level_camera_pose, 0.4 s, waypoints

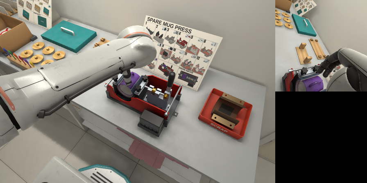R -59 497 452, -1 100 7, -22 -7 97, 70, tips 21 21 176, 34 112 178, 9 112 177, -14 57 94, -30 55 85. Base. Camera 730, -1 81 58, 100 2 0
R485624363499600507478493597070t500500500i500500500m500500500r500500500l500500500 B500500500

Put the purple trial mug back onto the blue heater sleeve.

R483620355501600504518496598070r500501499
